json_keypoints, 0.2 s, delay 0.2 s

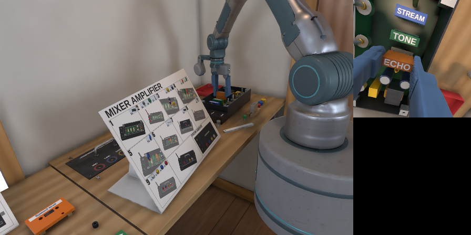R 508 -293 870, 0 0 -100, 100 3 0, 48. Base. Camera -46 691 1282, 58 -69 -43, -78 -62 -7
{"arm": {"points": [507.6, -293.7, 989.5, 473.6, -294.2, 869.5, 541.9, -292.3, 869.6]}, "base": [0.0, 0.0, 0.000]}

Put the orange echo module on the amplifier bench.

{"arm": {"points": [508.8, -293.7, 1026.3, 479.3, -293.9, 906.4, 537.9, -292.3, 906.3]}}
